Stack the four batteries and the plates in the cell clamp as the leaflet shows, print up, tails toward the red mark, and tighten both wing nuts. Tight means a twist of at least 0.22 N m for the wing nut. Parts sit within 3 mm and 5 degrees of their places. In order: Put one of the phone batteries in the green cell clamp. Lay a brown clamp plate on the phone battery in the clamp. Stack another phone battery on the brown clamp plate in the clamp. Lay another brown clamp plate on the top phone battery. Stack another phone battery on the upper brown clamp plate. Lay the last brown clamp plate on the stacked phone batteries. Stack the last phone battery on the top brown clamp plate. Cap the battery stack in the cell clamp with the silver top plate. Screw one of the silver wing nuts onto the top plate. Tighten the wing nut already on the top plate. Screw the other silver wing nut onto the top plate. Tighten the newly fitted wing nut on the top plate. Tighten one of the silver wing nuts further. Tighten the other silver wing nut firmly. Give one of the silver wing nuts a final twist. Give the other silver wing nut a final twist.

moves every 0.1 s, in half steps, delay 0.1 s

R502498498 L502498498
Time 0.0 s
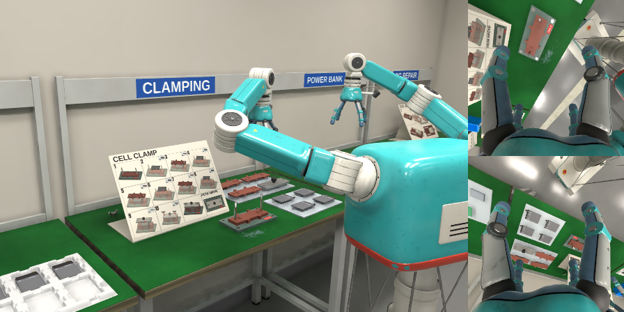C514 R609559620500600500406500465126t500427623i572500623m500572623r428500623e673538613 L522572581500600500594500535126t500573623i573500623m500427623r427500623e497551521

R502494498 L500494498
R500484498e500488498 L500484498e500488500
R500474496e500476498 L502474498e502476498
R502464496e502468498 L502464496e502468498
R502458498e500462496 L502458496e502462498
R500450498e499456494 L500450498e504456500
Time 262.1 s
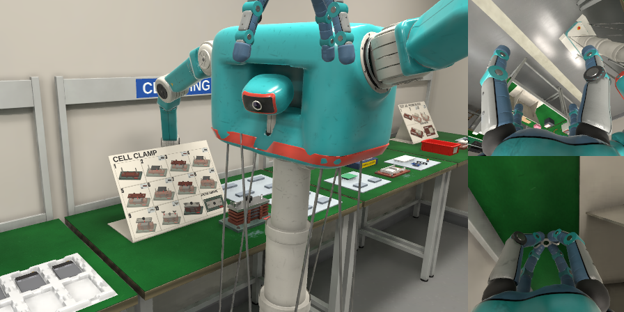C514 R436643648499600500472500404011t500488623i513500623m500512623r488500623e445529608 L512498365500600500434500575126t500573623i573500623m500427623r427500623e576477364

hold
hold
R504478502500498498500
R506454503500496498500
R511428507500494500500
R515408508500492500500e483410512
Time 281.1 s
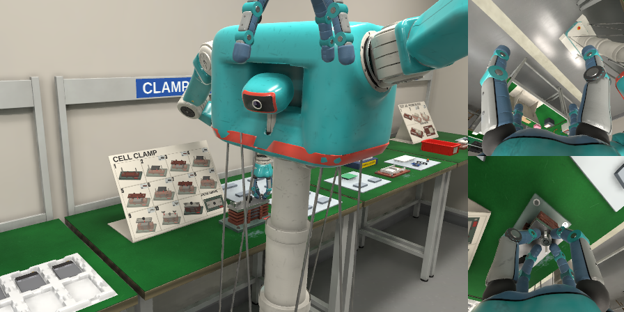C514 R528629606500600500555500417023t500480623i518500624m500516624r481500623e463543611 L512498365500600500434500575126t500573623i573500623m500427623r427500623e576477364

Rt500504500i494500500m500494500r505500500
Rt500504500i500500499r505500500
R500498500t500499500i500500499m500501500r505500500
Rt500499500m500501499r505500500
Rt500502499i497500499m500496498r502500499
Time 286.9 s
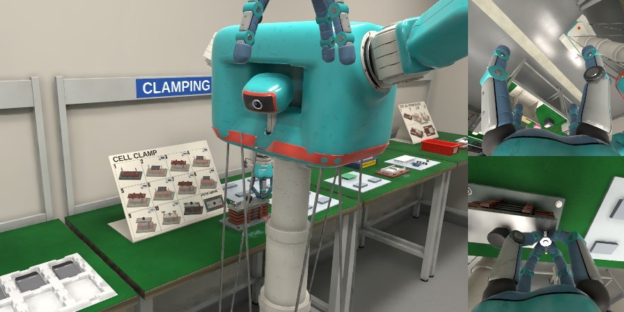C514 R528630606501600500600499506010t500485622i514500623m500509623r490500623e500513627 L512498364500600500434500575126t500573623i573500623m500427623r427500623e576477364

Ri483498491m499483490r511497494
Ri484497491m499483490r511497494 L500496500
Ri484497491m499483490r511497495
Rt500511495i486498493m499486492r509498496
Rt500505498i494499497m500494497r504499498
Rt500499500i501500500m500501500r499500500
Rt500498500i502500500m500502500r498500500
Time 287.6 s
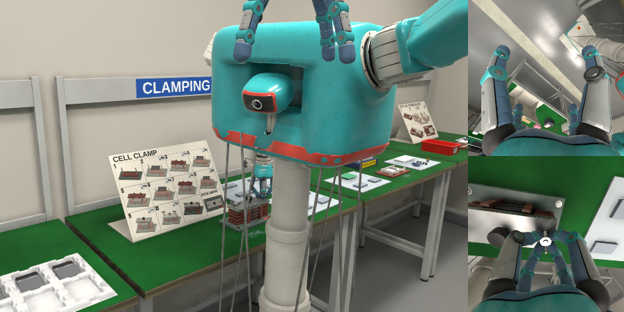C514 R529630606501600500600499506012t500484623i515500623m500510623r489500623e500513627 L512498364500600500434500575126t500573623i573500623m500427623r427500623e576477364

Rt500497500i503500500m500503500r497500500
Rt500496500i503500500m500504500r496500500
Rt500490500i510500500m500515500r486500500
Rt500487500i513500500m500518500r483500500
Rt500491500
Ri507500500
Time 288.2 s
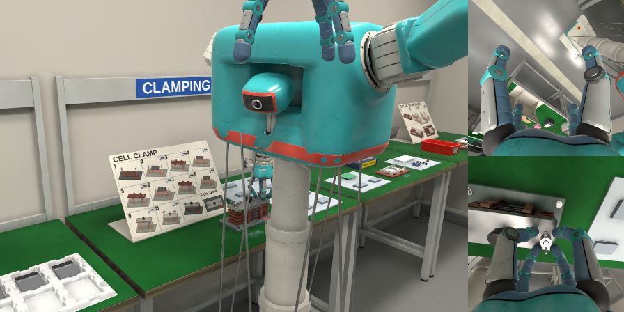C514 R528630606501600500600499506035t500474623i524500623m500522623r478500623e500513627 L512498365500600500434500575126t500573623i573500623m500427623r427500623e576477364

Rr496500500
hold
hold
hold
R496496500500478502500e478510500
R494498501498452502500e448524500
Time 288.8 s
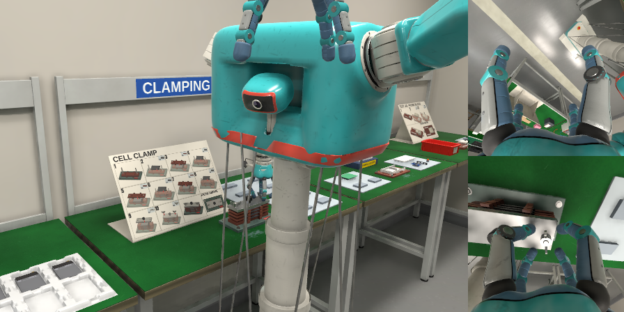C514 R529630606501600500600499508048t500470623i531500623m500530623r469500623e500513627 L512498365500600500434500575126t500573623i573500623m500427623r427500623e576477364

R496500498498426500500e423544494
R498498500500406500500e426546488
R498496502500398500500
R502496502500396500500
R504498500500396500500
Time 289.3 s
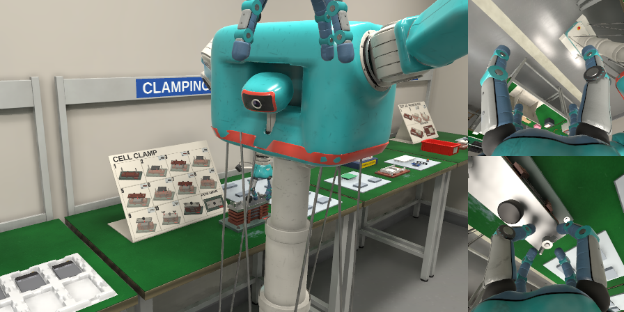C514 R528630606500600500563500578048t500469623i531500623m500530623r469500623e484521625 L511498365500600500434500575126t500573623i573500623m500427623r427500623e577476364

R502498500500396500500
R498498500500396500500e469524489
R498496500500396500500
R500496500500396500500
R502496500500396498500
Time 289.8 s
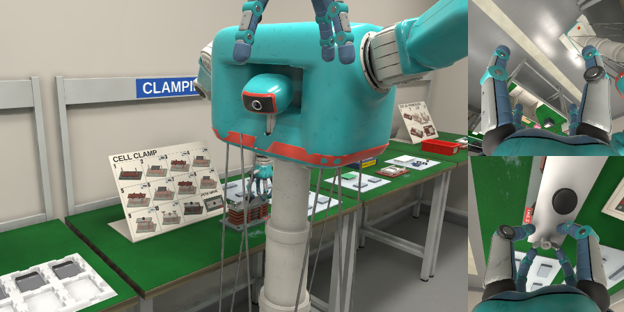C514 R528630606500600500469500595048t500470623i531500623m500530623r469500623e477528622 L512498364500600500434500575126t500573623i573500623m500427623r427500623e576477364

R502498500500396500500
R502498500500396500500
R500498498500396500500
R500498500500396500500
R500498500500396500500
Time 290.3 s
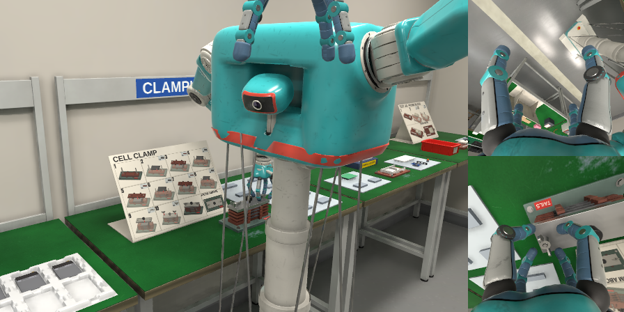C514 R528630606500600500407500536048t500470623i531500623m500530623r469500623e472533619 L512498365500600500434500575126t500573623i573500623m500427623r427500623e576477364

R500498500500396500500
R500498500500394498500
R500498500500396500500e478526478
R500496500500396500500
R500496502500396500500
